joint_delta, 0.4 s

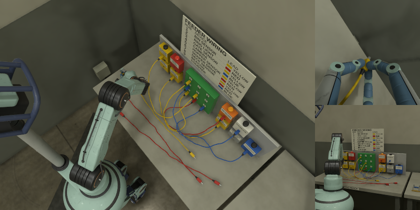R joints -14 45 98 -86 -50 94, 527 339 59, 17 85 -50, 90 7 44, 7, tips 0 -14 145, 5 3 142, -11 9 145. Torso joints 280. Base. Camera 96 -373 1343, 28 28 -92, 63 -78 -5

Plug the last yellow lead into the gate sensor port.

R500485503489500516493t500510495i494497497m512487491 B500500500
